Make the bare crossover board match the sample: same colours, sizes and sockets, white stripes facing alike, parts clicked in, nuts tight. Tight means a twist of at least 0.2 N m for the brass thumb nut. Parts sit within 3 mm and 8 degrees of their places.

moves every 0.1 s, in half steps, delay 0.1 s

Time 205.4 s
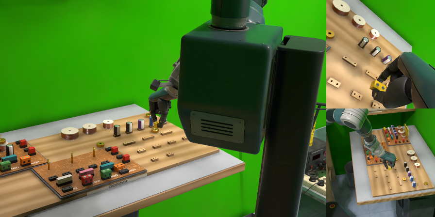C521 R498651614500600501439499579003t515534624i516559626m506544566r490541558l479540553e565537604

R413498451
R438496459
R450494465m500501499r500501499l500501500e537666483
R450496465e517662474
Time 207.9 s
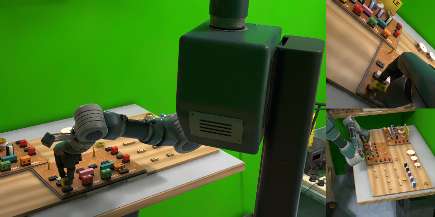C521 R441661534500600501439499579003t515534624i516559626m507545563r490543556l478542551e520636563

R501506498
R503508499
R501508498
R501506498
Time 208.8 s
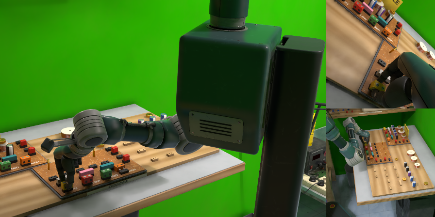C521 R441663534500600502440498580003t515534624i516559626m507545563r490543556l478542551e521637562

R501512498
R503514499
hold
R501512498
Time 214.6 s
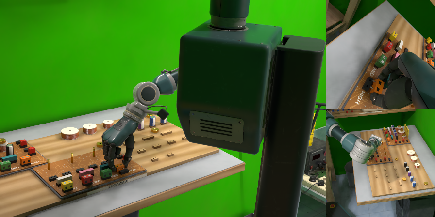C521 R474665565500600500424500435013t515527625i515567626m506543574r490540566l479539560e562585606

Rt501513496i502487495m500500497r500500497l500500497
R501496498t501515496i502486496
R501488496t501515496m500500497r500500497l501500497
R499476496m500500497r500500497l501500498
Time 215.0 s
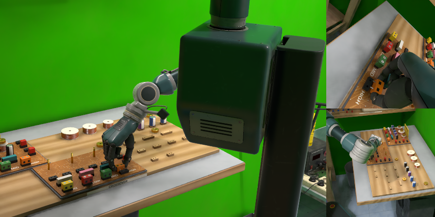C521 R474665565500600500424500435012t515527624i515565625m506543572r491540563l479539557e562585606

R500456494m500500497l501500498
R495440490m500500497r500500497l500500498
R469442471
R441458449m500500497r499500497l500500498
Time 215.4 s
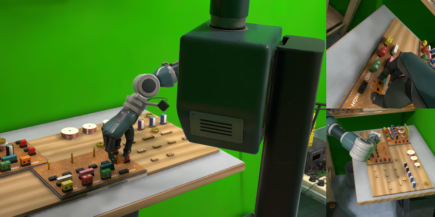C521 R474657564500600500424500435012t515528624i515565625m506544568r491540560l479540555e563581607

R417478431
R408492426m500500497r500501498l500501498
R405500423
R407502423
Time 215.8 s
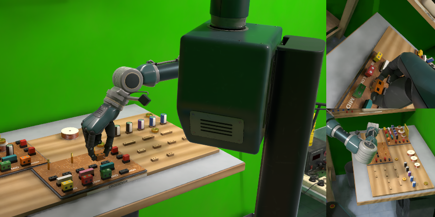C521 R458652553500600500424500435012t515528624i515565625m506544565r490540558l479540553e549596604

R410502422m500501499r499501499l500501499
R410500422
R408498420e395534449
R408498422m500501499r500502499
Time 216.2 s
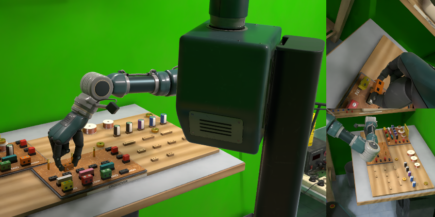C521 R439652537501600500424500435012t515528624i515565625m506544563r490541556l478541551e526610595

R415516430
R430540444
R459560466
R484566484
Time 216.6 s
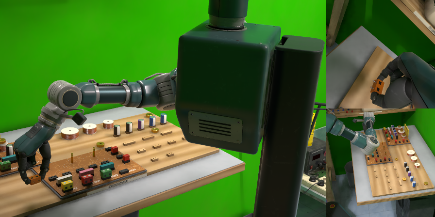C521 R422656523501600500424501434013t515528624i515565625m506545562r490543556l478541551e508615583

R501556496
R506538500
R503516499
R503506499
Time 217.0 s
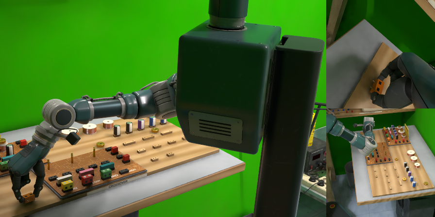C521 R419667521500600500424500435013t515528624i515565625m506545562r490543556l478541551e507619579

hold
hold
hold
Rt501511497i501489497
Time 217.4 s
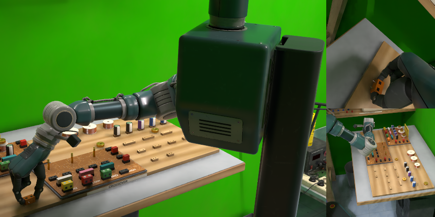C521 R420668522500600500424500435013t515528624i515565625m506545562r490543556l478541551e508619579

Rt500504499i500496499
Rt500499500i500501500
Rt500499500i500501500
Rt500498500i500502500
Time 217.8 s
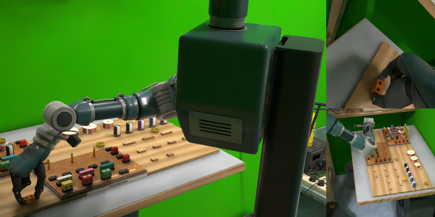C521 R420668522500600500424500435015t515526624i515567625m506545562r490543556l478541551e508619579

Rt500498500i500502500
Rt500495500i500505500m500499502r500499501l500499501
Rt500496500m500499505r500499502l501498503
Rm500499506r500499505l501498505
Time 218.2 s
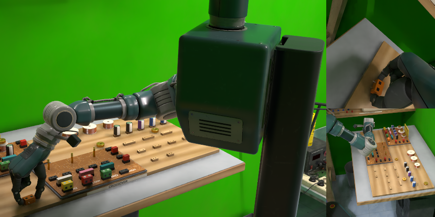C521 R420668522500600500424500435020t515523624i515571626m506545563r490542556l478541552e508619579

Rm500500506r500499504l500499503
R501500498m500500506r500499507l500500502
R498500499492500493500m500500502l500500502
R497498501480500483500m500500502r500499505
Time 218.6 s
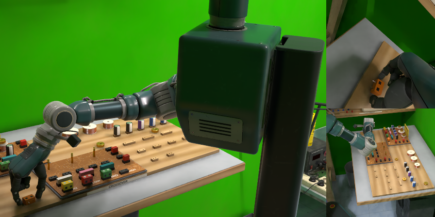C521 R420668522500600500424500435022t515521624i515573626m506544571r490541563l478539556e508619579

R494498504469500471500m500500502r500500502
R492500506460498462500l500500502
R489502509451498457500m500500502
R491504508448498454500
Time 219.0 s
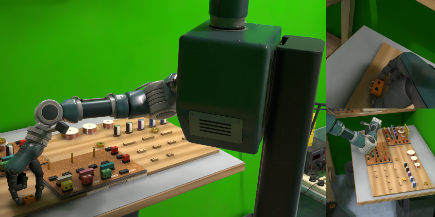C521 R419668522522595476425501434022t515521624i515573626m506544573r490540566l478539558e503618577

R494506506449498456500m500500501l501500501
R494508504452498459500
R497508503462498467500
R498506499473500474500
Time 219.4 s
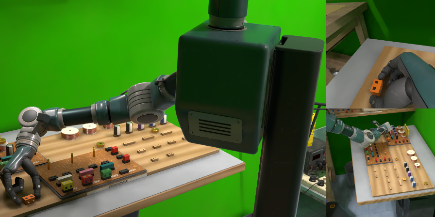C521 R418668523548570447426500433022t515521624i515573626m506544574r490540566l479539559e492618566

R501502498487500487500
hold
R505506497501500498500l499500501
hold
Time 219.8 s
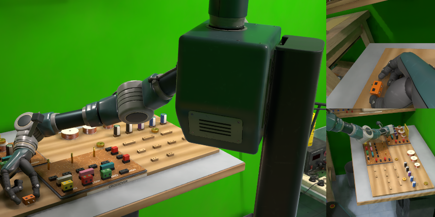C521 R418668523553561441426499433022t515521624i515573626m506544574r490540566l479539559e485615560

hold
R508508496l499500502
R510510495
hold
hold
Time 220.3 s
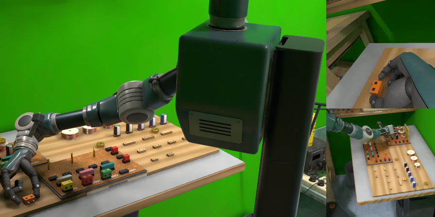C521 R418668523552561441426499433022t515521624i515573626m506544574r490540566l479538560e485615560

hold
Rt500504500i500494500l500501500
hold
Rt500504500i500494500
Rt500504500i500494500
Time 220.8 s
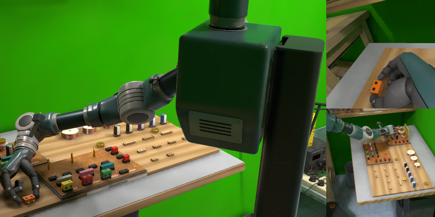C521 R418668523552562441426499433017t515524624i515569626m506544574r490540566l479539560e486615561

Ri500494500
Rt500499500i500498499
Rt500507498i501492497m500500499r500500499l500500499
Rt501515496i502485495m500500497r500500497l500500497
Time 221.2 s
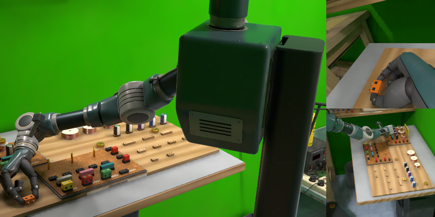C521 R418668523552562441426499433014t515525624i515565626m506544574r490540566l479539559e486615560

Rt502521494i503482494
Ri503482494m500500497r500500497
Rm500500497r500500497l500500498
Rm500500497l500501498
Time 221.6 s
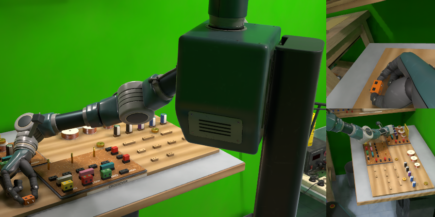C521 R418668523552562441426499433012t515526624i515564625m506544571r490540563l479539557e485615560

R507500498m500500497r500500497l500501498
R507490498
R508470501m500500497r500500497l500500498
R508446501506500502500t501517496i502485496m500500497
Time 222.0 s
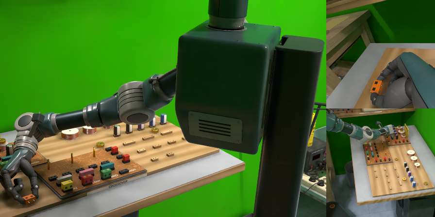C521 R418668522553561441426499432012t515526624i515564625m507544568r491540560l479540554e486615561

R519438506513500511500t501510498i501491498m500500497r499501498l500500498
R537444514521502519500t501508498i501492498m500500497r499501498l500501498e568502577
R553454526528502524500t501510498i502489497m500501498
R565472534532502529500t501512497i502487496r500501499l500501499
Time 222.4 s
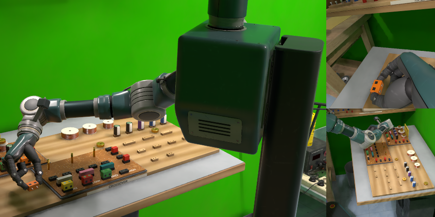C521 R422657525549569447426500433013t515527624i515565625m507544564r490541557l479540552e496617572

R569490535536502533500t501514496i502485495r500502499
R570498531538502533500t501517496i502484495
R567498528539502534500t502519495i503482494
R567498528539502534500t502520494
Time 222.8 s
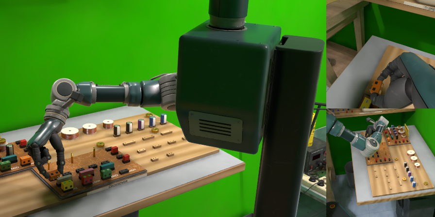C521 R434654533530589466425500434013t515526624i515564625m507545563r490542556l478542551e515615588

R566498530538502533500t502519494i503481494
R565498532538502533500
R563498531540502532500
R563498531540502532500
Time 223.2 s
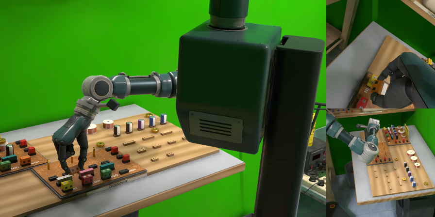C521 R447654541506600492423500436012t515527624i515564625m507545563r490543556l478542551e534609597

R565500532540502532500
R569502533542502533500
R573500534542502533500
R576500537540502532500
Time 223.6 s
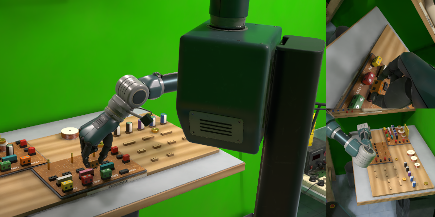C521 R459654549484596521422500437012t515527624i515565625m507545563r490543556l478542551e552601601

R578502538539500529500
R569512535531500523500
R556522529522500518500
R532530519511500510500
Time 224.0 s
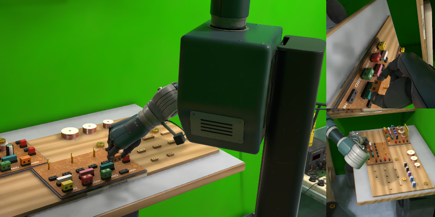C521 R474655557465583544422500438012t515527624i515565625m507545563r490543556l478542551e569589603

R513530506t501512497i503486496
R500520500t500507499i501491498
hold
R499500497
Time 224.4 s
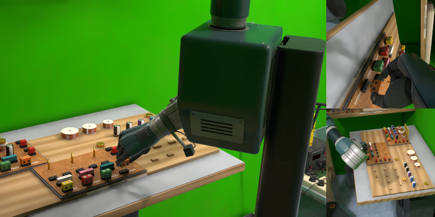C521 R478660560462579548422500438013t515527624i516565626m507545563r490543556l478542551e572588602

Rt501509498
hold
R501504496501500498500
R502508494497502497500
R501508496
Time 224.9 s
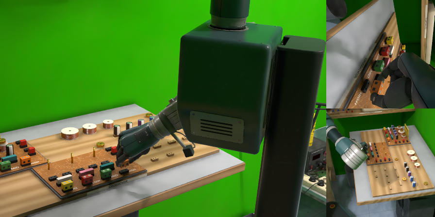C521 R478660560462579548422500438014t515526624i515565626m507545563r490543556l478542551e572589602

hold
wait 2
R501500496
R503502497502498501500
R503504497
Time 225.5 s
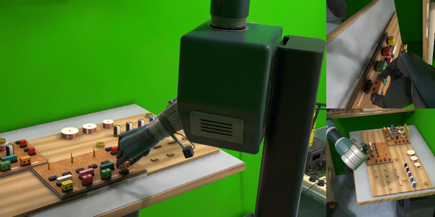C521 R479662560463580547421500439014t515526624i515565626m507545563r490543556l478542551e572589602

R501506498
R499506497
R499506497
hold
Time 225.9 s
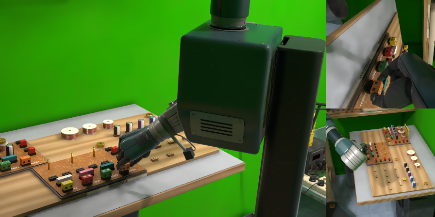C521 R479663560463580547422500438014t515526624i515565626m507545563r490543556l478542551e572590601

hold
hold
R501504498
R500508500
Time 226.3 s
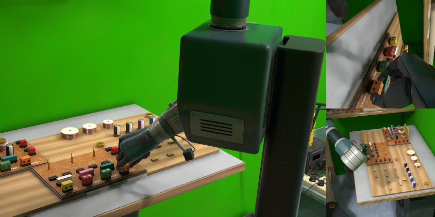C521 R479663560463580547422500438014t515526624i515565626m507545563r490543556l478542551e572590601

R500510500
R500510500t501510497i502489497
Rt501512497i502487496
R500508500t502514496i502485495
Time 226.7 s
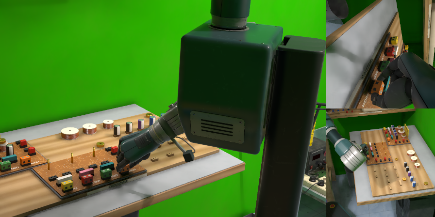C521 R479664560462580547422500438013t514527624i515565626m507545563r490543556l478542551e572591601

Rt503516496i503484495
Rt503518495i503482494
Rt503519495i503481494
R501504498
R501500498
R501498498
R501496498
R501496496
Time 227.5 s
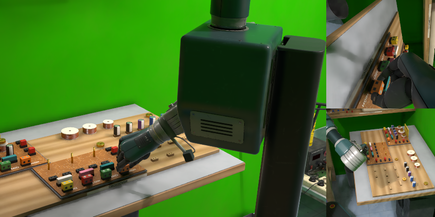C521 R479664560463580547422500438012t515527624i515565625m507545563r490543556l478542551e572591601

Rt502512497i502486496
Rt502510497i502488496
Rt501512497i502486496
Rt502516496i503483495
R501494496t502518495i503482494
R501492496t502519494i503481493
R501492496
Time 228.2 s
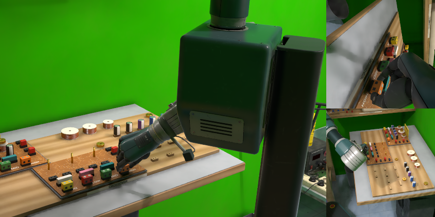C521 R479664560463580547422500438013t515527624i515565626m507545563r490543556l478542551e572591601

Rt501513497i502487496
Rt501508498i501492498
hold
hold
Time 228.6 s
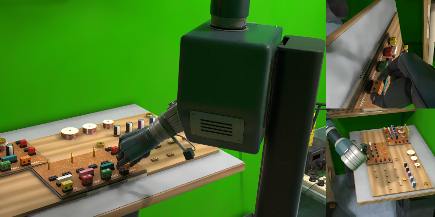C521 R479663560463580547422500438013t515527624i515564625m507545563r490543556l478542551e572590601

R500494500
R500490500
R499490497
hold
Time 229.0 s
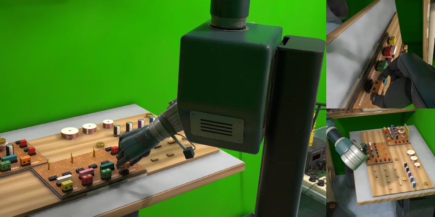C521 R479662560463580547422500438013t515526624i515565625m507545563r490543556l478542551e572589602

hold
hold
R501502498501500498500
R501506498501500496500
R499506497501500496500
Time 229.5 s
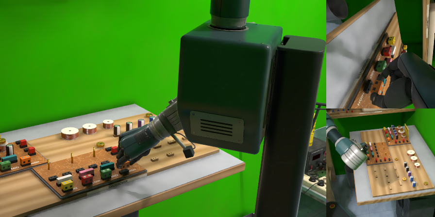C521 R479662560463580547422501438013t515526624i515565625m507545563r490543556l478542551e572589602

R499506497
R501506498
R501506496
hold
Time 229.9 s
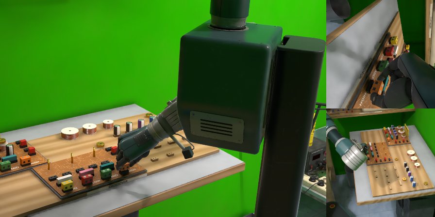C521 R479663560465580548422502438013t515526624i515565625m507545563r490543556l478542551e572590601

hold
R501500498
hold
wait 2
R501504498
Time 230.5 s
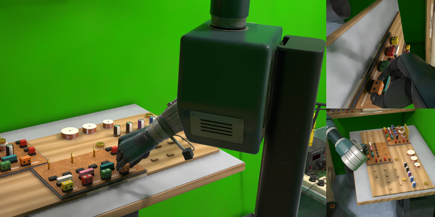C521 R479664560465580548422502438013t515526624i515565625m507545563r490543556l478542551e572591601

R500508500
R500512500
R500512500t500510498i502489497
Rt501512497i502487496
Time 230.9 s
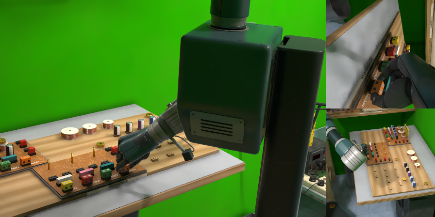C521 R478664560464580548422502438013t515526624i515565625m507545563r490543556l478542551e572591601

Rt502514497i502486496
R500508500t503516496i503484495
Rt503518495i503482494
Rt503519495i503481494
R500502500
R501496498
R501494498
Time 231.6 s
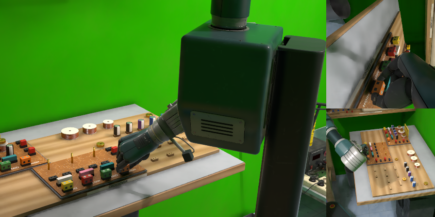C521 R479665560464580548422502438013t514527624i515564625m507545563r490543556l478542551e572592601

R501492496
R501492496t501512497i502486496
R501492496t502514496i503484495
Rt501508498i502490497
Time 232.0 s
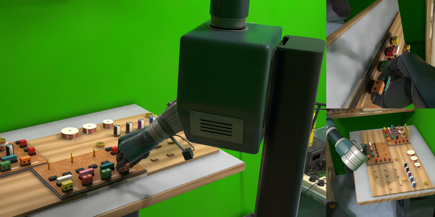C521 R479663560465580548422502438012t515527624i515565625m507545563r490543556l478542551e572591601

Rt501508498i501491498
hold
Ri501492498
R501498498
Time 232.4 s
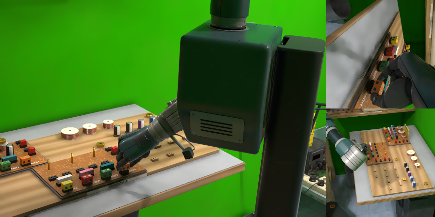C521 R479663560465580548422502438013t515526624i515565626m507545563r490543556l478542551e572590601

R501492498
R501488498
R501490498
hold
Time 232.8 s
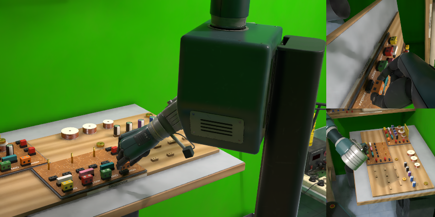C521 R479662560465580548422502438013t515527624i515565626m507545563r490543556l478542551e572589602

R501504498
R499508497
R499510496
R499506496
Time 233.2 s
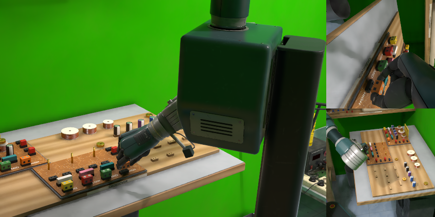C521 R479662560465580548422502438013t515527624i515565626m507545563r490543556l478542551e572590602

R501506498
R501506498
hold
hold
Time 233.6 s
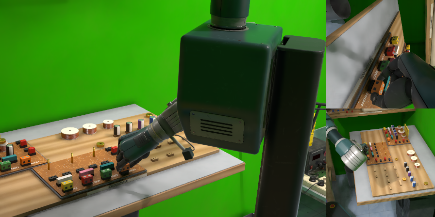C521 R479664560465580548422502438013t515527624i515565626m507545563r490543556l478542551e572591601

hold
R499506497
R498510499
R500512500
R500512500t502511497i501490497
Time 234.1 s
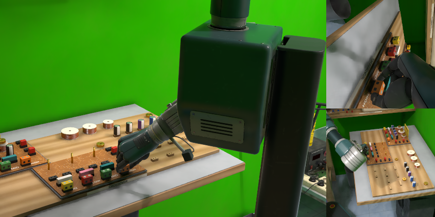C521 R478665560464580548422502438013t515526624i515565625m507545563r490543556l478542551e572592601

Rt503513497i502488497
Rt503515497i502486496
R499508502t504517496i503484495
Rt504519495i503483494
Rt504520494i503482494
R500502500
R503498499
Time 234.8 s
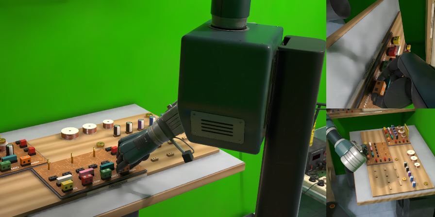C521 R478665560464580548422502438013t514527624i515564625m507545563r490543556l478542551e572592601

R503498499
hold
hold
Rt503513497i502487496
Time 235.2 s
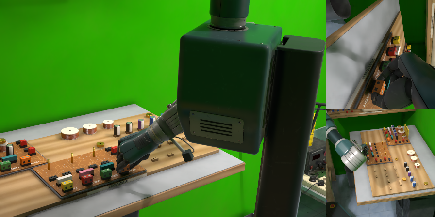C521 R479665560465580548422502438012t515527624i515565625m507545563r490543556l478542551e572592601

R501498498t503510498i501490497
Rt503508499i501491498
R501496498t503505499i501494499
R501494498t502503499i501495499m500500502r500500501l500500501
R501492498m500499503r500499503l500499502
Ri500495499m500499504l500499503
